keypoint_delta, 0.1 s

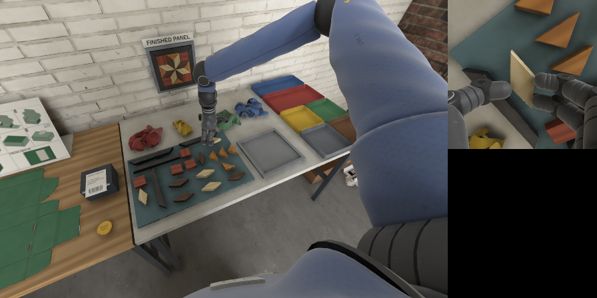R -68 685 679, 0 100 0, -20 0 -98, 27, tips 0 -26 159, 15 24 160, -15 24 160. Camera 1538, 0 75 67, 100 0 0

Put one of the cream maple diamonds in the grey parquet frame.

R503498499496499486502499515t500508496i500493497m500493497
